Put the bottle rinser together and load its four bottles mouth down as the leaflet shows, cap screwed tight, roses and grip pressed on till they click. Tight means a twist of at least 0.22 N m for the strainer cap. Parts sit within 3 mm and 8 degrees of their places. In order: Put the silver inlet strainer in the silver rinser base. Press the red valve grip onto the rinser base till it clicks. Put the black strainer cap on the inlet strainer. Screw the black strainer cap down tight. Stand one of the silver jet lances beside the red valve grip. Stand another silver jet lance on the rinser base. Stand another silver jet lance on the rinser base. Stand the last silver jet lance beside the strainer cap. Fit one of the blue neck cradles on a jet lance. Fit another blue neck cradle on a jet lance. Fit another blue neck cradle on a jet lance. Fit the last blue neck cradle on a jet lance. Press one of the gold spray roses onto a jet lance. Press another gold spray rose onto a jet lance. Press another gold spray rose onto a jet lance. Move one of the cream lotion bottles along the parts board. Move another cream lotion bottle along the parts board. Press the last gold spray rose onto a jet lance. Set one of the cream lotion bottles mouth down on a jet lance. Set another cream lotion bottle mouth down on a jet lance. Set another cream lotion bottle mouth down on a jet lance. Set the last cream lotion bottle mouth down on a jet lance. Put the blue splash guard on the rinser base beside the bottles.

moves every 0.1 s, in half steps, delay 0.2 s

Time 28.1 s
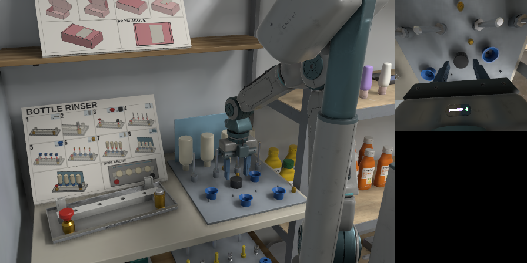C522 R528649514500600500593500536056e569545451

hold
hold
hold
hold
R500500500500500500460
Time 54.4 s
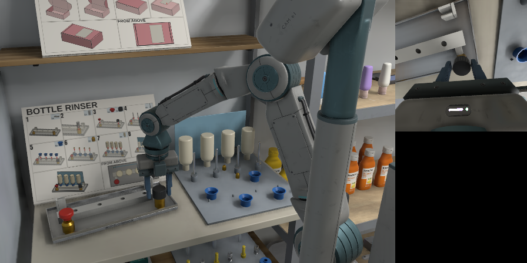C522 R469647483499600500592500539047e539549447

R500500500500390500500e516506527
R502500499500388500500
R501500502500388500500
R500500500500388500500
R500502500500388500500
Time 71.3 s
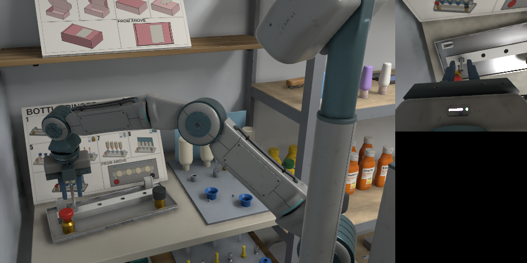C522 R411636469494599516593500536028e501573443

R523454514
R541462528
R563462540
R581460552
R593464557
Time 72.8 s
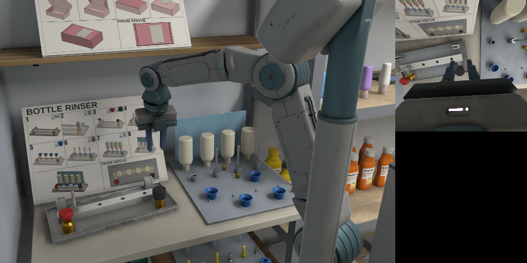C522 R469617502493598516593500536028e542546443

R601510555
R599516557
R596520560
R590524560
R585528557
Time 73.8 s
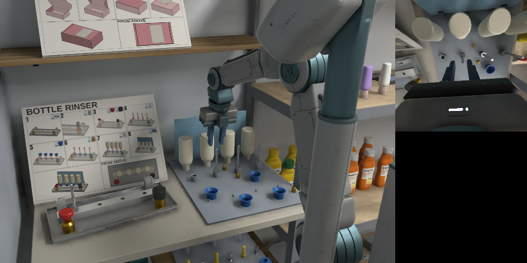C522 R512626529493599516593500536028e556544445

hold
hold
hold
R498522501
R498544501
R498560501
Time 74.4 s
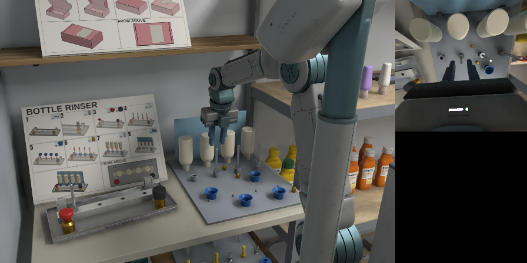C522 R512626530494598516593500536028e556544446

R500558500
R500548500
R500536500
R500518500
hold
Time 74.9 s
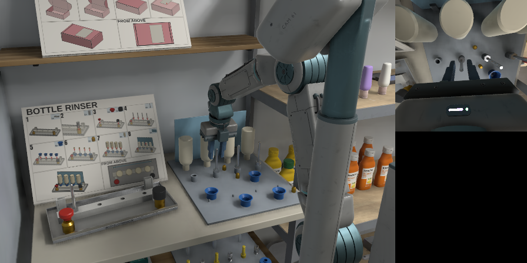C522 R512639530494599516593500536028e554546450

hold
hold
hold
R500500500500500500472
hold
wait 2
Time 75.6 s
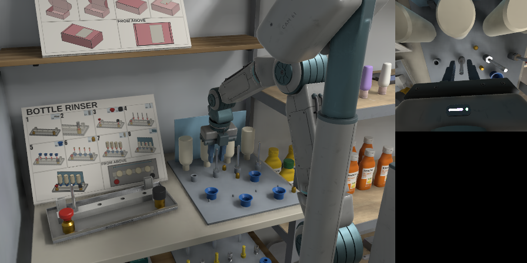C522 R512641530494598516593500536023e554546451

hold
hold
R500478500
R500458500
R495452495
R485462492
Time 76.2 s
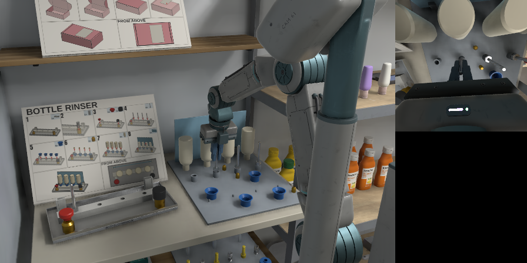C522 R512639530494598516593500536007e554546450

R465474479
R443484466
R420490454
R408492445
R403494442
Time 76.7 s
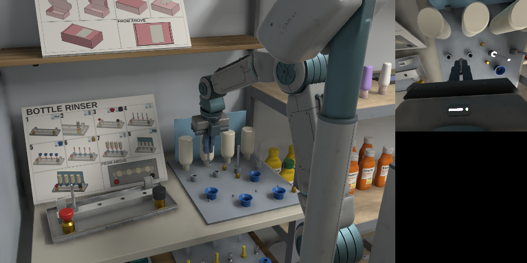C522 R503631524494598516593500536007e554545446

R402494440
R400496441
R402498440
R401500443e461514509
R401500443
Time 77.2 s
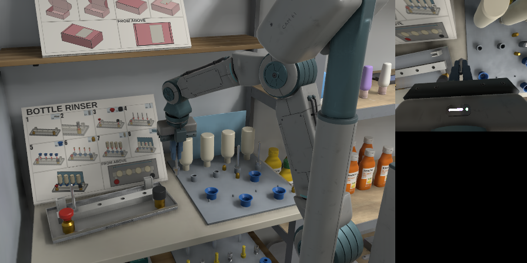C522 R477630508494599516593500536007e546546444

R401500443
R400500441
R400500441
R403500442
R403500442
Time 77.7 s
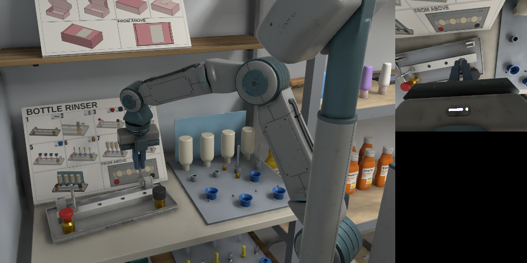C522 R451629493494599516593500536007e533551446

R408500445
R423500455
R445502468
R472512483
R490520494501498502500
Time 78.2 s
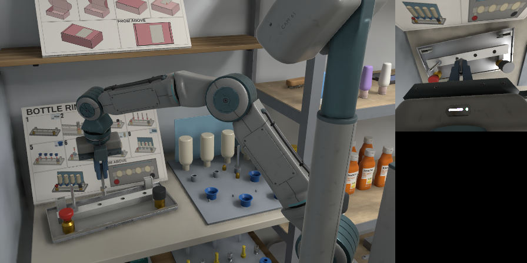C522 R429630479494599516593500536007e517559445

R501516502
hold
hold
R500500500
hold
hold
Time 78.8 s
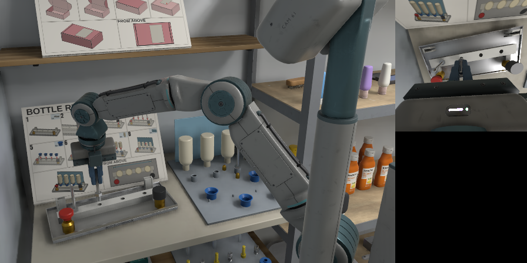C522 R426633478493598516593500537007e514561444

hold
R500502500
R500506500
R499510498
R499512498
R500512500
R500510500
R500510500
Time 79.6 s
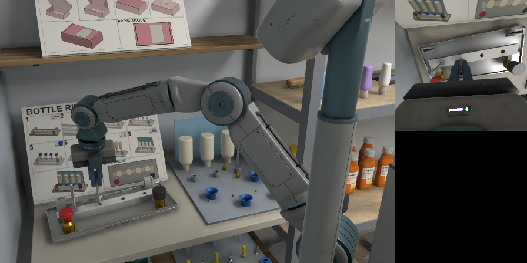C522 R426635478493598516593500537007e513562445

R500510500
R499512498
R499512498
R499512498
R500512500
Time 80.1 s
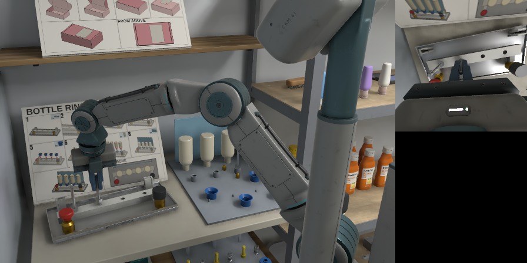C522 R426638478494598516593500537007e513562445

R500510500
R500506500
hold
hold
hold
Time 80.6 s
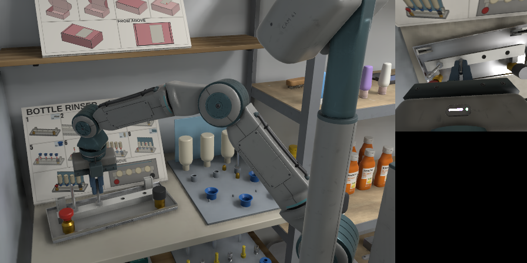C522 R426640478494598516593500537007e512563445

R500500500500500500521
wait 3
R500500500
hold
hold
R500470500
R500440500
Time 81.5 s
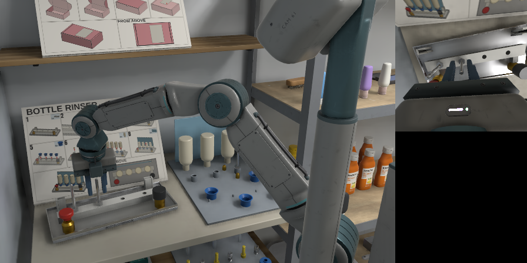C522 R426641478494598516593500537028e512563445

R502428501
R509438504
R526454511
R546464522
R571470538
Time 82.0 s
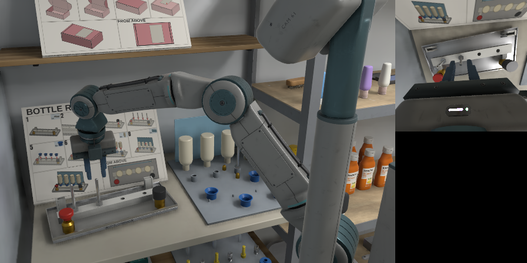C522 R427627478493598516593500537028e515561444

R588472546
R600480551
R602488552
R604498552
R604502552
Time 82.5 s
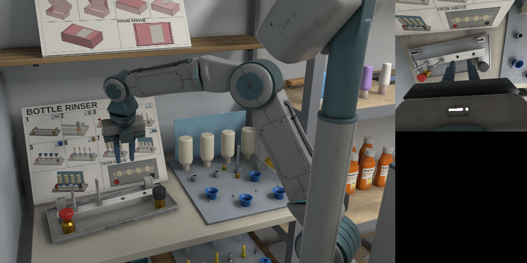C522 R448620489493598516593500537028e529551443

R604504552
R605504553
R604504552
R604506552
R604506552
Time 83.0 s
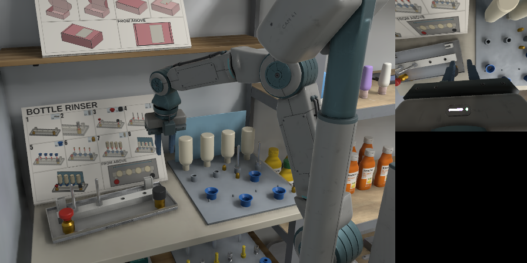C522 R475621503493598516593500537028e545545440

R604504552
R604504552
R604506552
R603508554
R599508557
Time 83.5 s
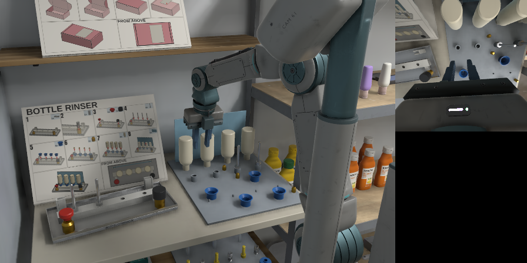C522 R502622517493598516593501537028e555542438

R595512563
R586514563499502498500
R567514554
R546510539
R522504521
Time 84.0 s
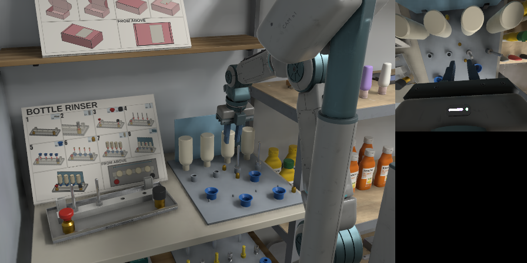C522 R526625533494599516593500536028e559543443

hold
R500500500
hold
hold
hold
R500522500
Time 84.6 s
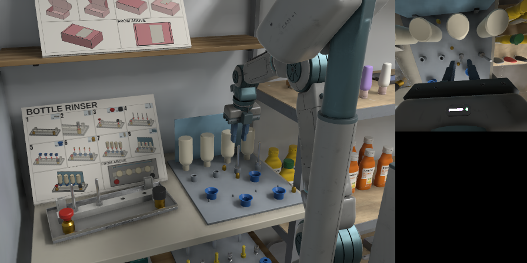C522 R531626537494599516593500536028e560544447

R500544500
R500558500
R500558500
R500548500
R500534500
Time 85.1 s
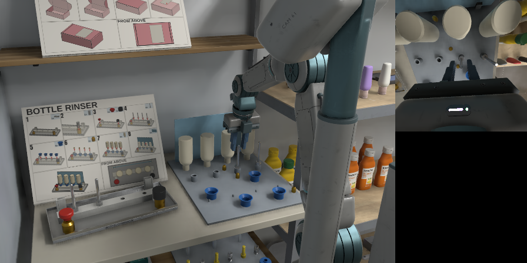C522 R531635537494599516593500536028e559545449

R499518498
hold
hold
hold
hold
R500498500500500500472
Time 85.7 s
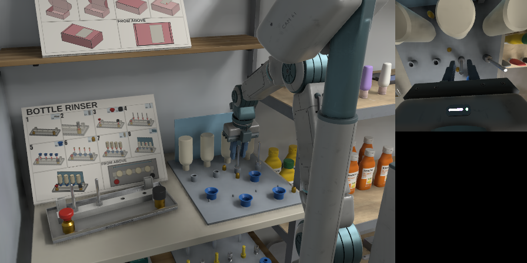C522 R531642537494599516593500536028e559546452

hold
hold
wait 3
R500480500
R500460500
R497452497
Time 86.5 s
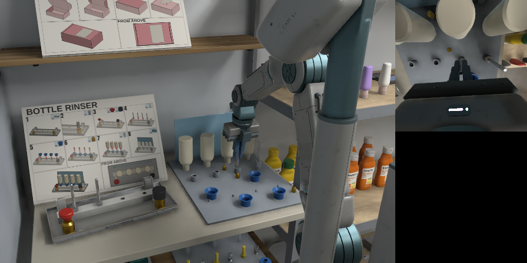C522 R531641537494599516593500536007e559546452

R490462493
R471474485
R451486474
R431492461
R416494453
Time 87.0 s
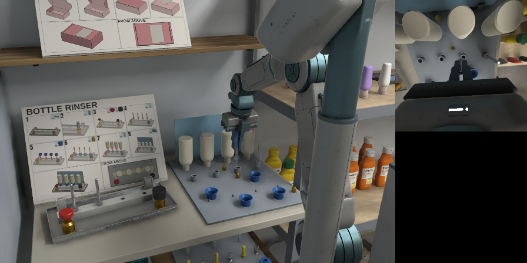C522 R528632535494598516593500536007e559544448

R409494449
R404494448
R404494446
R406498448
R406500448
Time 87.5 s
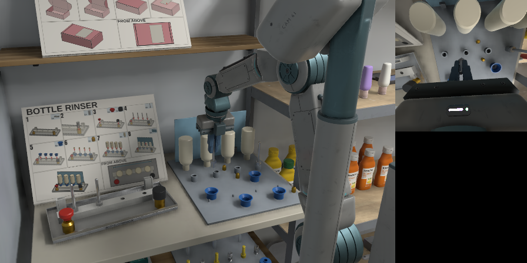C522 R506630523494599516593500536007e554544443

R406500448
R404498448501498502500
R406500446
R406500448
R406500446
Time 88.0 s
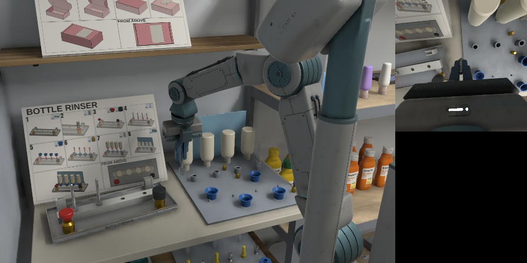C522 R482630509494599516593500536007e546545442

R404500448e456520513
R406500448
R409500451
R413500450
R431500461
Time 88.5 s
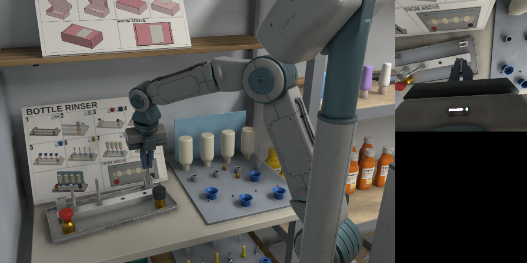C522 R457630495494599516593500536007e535549444

R451502472
R477512486
R493520496
R501516502
hold
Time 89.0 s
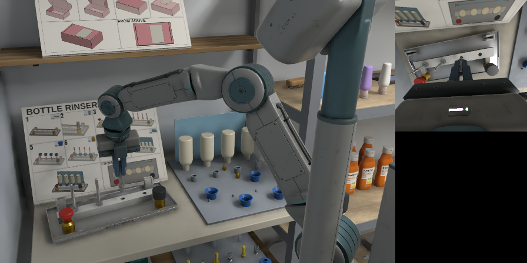C522 R441631485494598516593500536007e525554444

hold
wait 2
R502502499
R502506499
R500510500
R500512500
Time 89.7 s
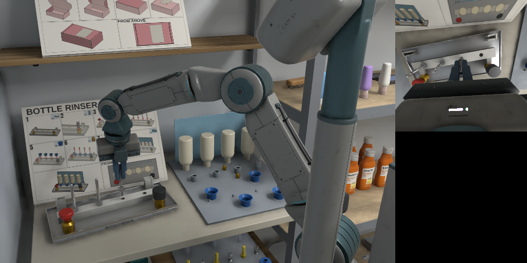C522 R441633485494598516593500537007e525554444

R500512500
R500512500
R500512500
R500512500
R500510500
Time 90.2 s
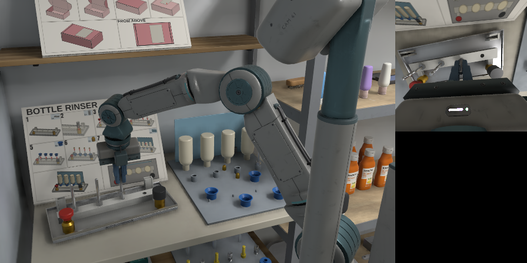C522 R441636485494599516593500537007e524555445

R500510500
R500512500
R500512500
R500510500
hold
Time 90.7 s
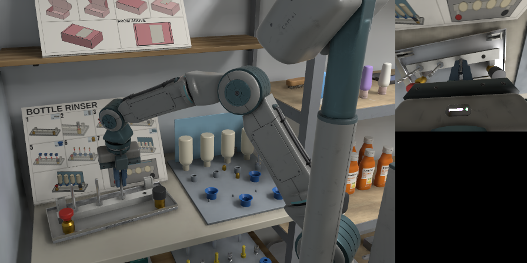C522 R441639485494598516593500537007e523555445

R500502500
hold
hold
R500502500500500500521
hold
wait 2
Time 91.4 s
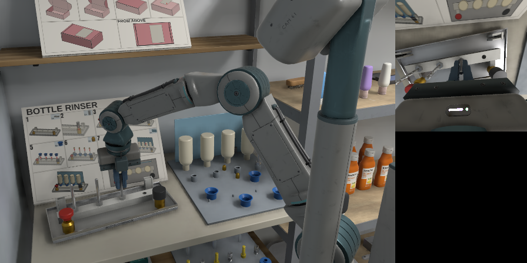C522 R441640485494599516593500537024e523556445

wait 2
R500470500
R500444500
R502432501
R507440502
R521452509500506500500
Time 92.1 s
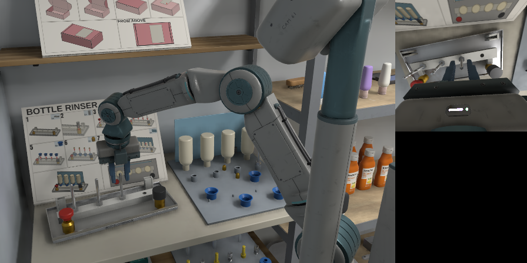C522 R441633485493598516593500537028e524555445

R539464514500510500500
R563468526500518500500
R582468533500522500500
R595474542500526500500
R598486545500526500500
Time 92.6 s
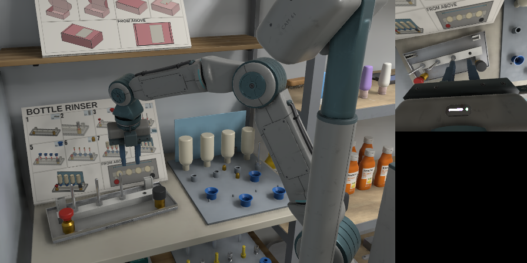C522 R451622489495598517596500527028e531550442

R599496547500526500500
R599500549499526498500
R599504549499526498500
R598506551500526500500
R598504551500524500500
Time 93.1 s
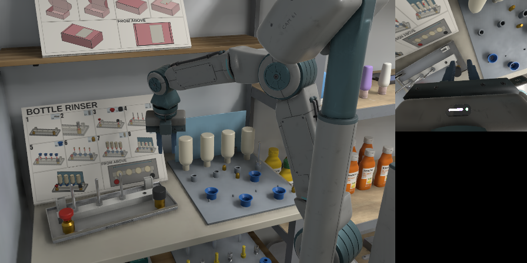C522 R477620502499598517600500504028e544545438

R599504549500524500500
R599506549500526500500
R597506549500526500500
R598506551499526498500
R599504549499526498500
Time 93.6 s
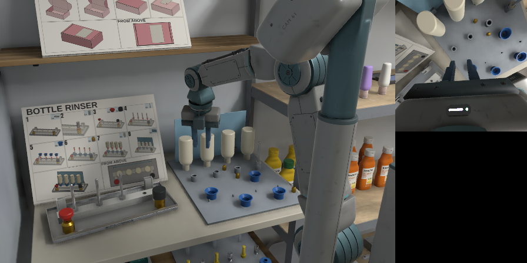C522 R502621515503598517598501481028e552542437

R599504549500524500500
R597506549500524500500
R596508552500526500500
R592510555499528498500
R589512558501528498500
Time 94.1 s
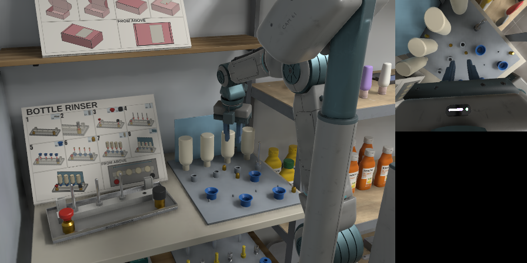C522 R528623529507599515591500459028e556543440

R582512556502528499500
R567510545500522500500
R546508531500516500500
R521504517
hold
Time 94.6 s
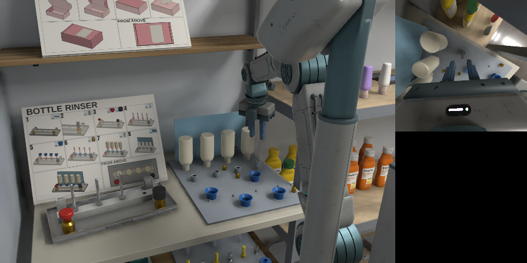C522 R549626543510599513580500439028e557546450

R500500500
hold
hold
hold
R502522499
R502544499
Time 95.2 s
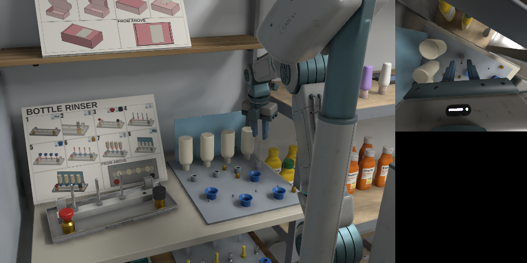C522 R550626544511599514578500438028e557546452

R500558500
R500558500
R500548500
R500534500
R499518498
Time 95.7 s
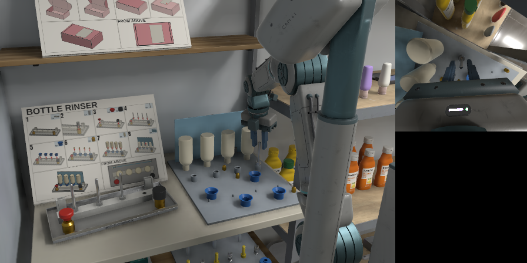C522 R550637544511599513578500438028e556548455

R500506500
hold
hold
R500500500500502500472
hold
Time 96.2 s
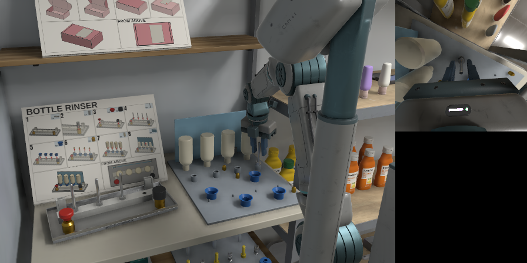C522 R550641544511599514578500438028e556549456

R500500500500500500500
hold
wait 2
R500478500
R500458500
R495452497
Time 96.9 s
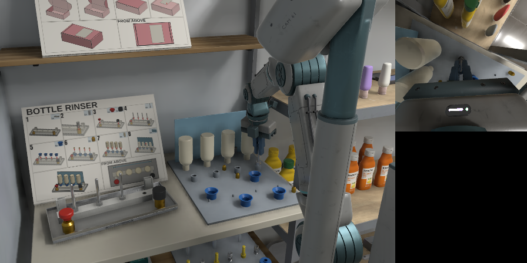C522 R550641544511599513578500437007e556549456

R488462493
R468474484
R449486473
R425492461
R410492453
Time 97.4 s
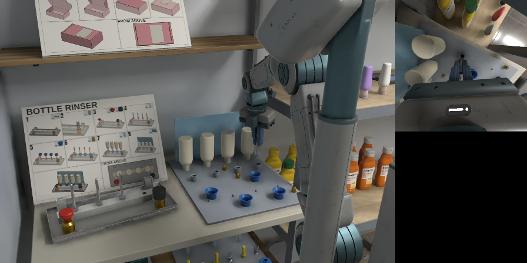C522 R547632542511598514578500437007e556547452

R402494449
R400496447
R400496447
R402498447
R402500449
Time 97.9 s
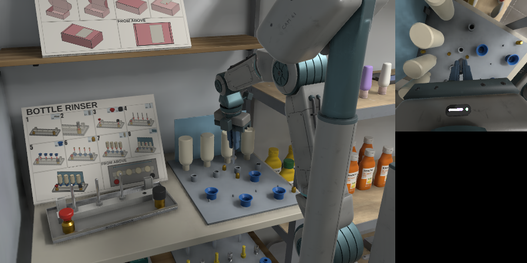C522 R524630530511598514578500437007e552545445

R402500449
R402500449
R402500449
R402500449
R405500450
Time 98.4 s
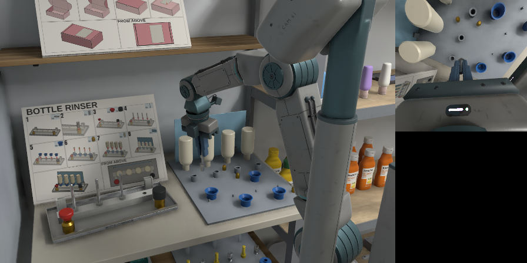C522 R499630516511598514578500437007e545545442

R409500451
R414500454
R417500455
R420502458
R429502464
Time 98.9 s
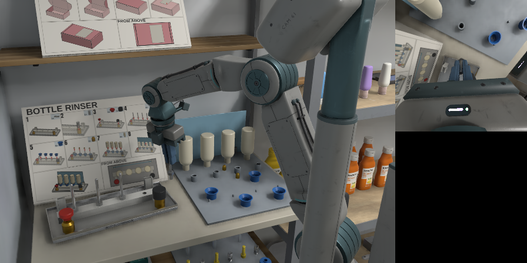C522 R474630502511598513578500437007e535549442

R444504470
R465512479
R482518488
R493514498
hold
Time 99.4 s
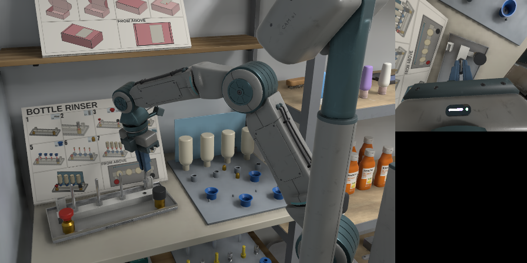C522 R458631493511598513578500437007e525553442

hold
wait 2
R502502499
R502506499
R500510500
R500512500
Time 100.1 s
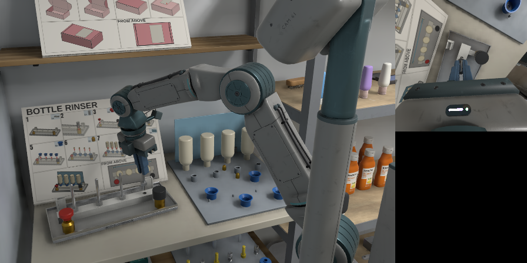C522 R457633493511599513578500437007e525554442

R500512500
R502512499
R502512499
R500512500
R500510500
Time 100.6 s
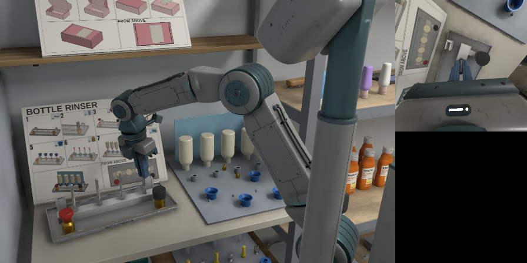C522 R457636493511599513578500437007e524554442

R500512500
R502512499
R500512500
R500508500
R500506500
